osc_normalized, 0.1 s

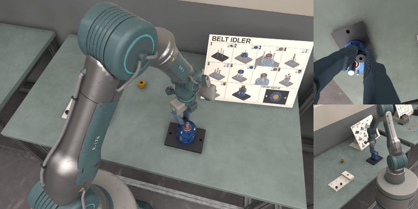R 473 -224 114, 2 -6 -100, 81 -59 5, 19. Base. Camera -23 -268 938, 53 18 -83, 27 -96 -3

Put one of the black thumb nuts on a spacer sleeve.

[-0.001, -0.010, 0.000, 0.002, -0.001, -0.225, 0.78, 0.000, 0.000, 0.000]
